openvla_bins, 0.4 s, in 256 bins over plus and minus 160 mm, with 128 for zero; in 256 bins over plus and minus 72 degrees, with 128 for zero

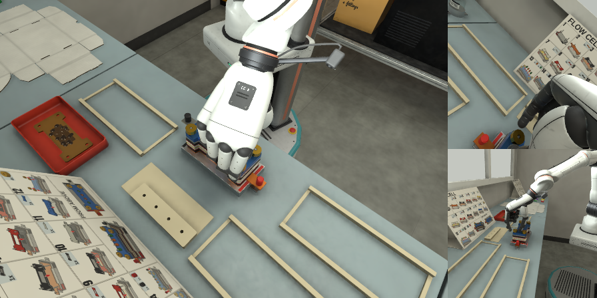R 35 28 542, -2 57 82, -44 73 -52, 18, tips 21 39 177, 22 94 178, 9 62 105, -14 57 94, -30 55 84. Base. Camera 561, 2 -57 -82

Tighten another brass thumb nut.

128 129 129 128 128 128 27 128 130 128 128 125 128 128 128 128 128 128 128 128 128 128 128 128 128
